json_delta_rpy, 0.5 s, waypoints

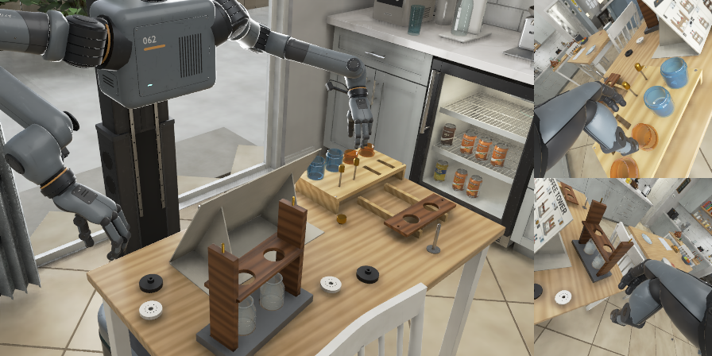R 441 -377 292, 0 0 -100, 78 62 0, 41, tips 17 18 124, 26 75 125, 6 76 125, -15 76 121. L 262 603 150, 1 0 -100, -88 48 0, 68, tips 17 -5 124, 27 -89 125, 6 -89 125, -13 -40 67. Base. Camera 1259 -703 937, -64 58 -51, 66 75 3

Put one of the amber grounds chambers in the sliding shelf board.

{"right": {"position": {"x": 0.0, "y": -0.1, "z": -0.1}, "grip": 0.44, "thumb": {"thumb_x": 0.1, "thumb_y": -0.2, "thumb_z": -0.1}, "index": {"index_x": -0.2, "index_y": -0.1, "index_z": 0.0}, "ring": {"ring_x": 0.1, "ring_y": 0.1, "ring_z": 0.0}}, "left": {"position": {"x": -14.1, "y": 6.0, "z": -7.5}, "rotation": {"roll": -0.2, "pitch": 0.4, "yaw": 0.5}, "thumb": {"thumb_x": 0.1, "thumb_y": 0.7, "thumb_z": 0.0}, "index": {"index_x": 0.0, "index_y": 0.6, "index_z": 0.0}, "middle": {"middle_x": 0.0, "middle_y": 0.1, "middle_z": 0.0}, "ring": {"ring_x": 0.0, "ring_y": 0.0, "ring_z": 0.5}}}
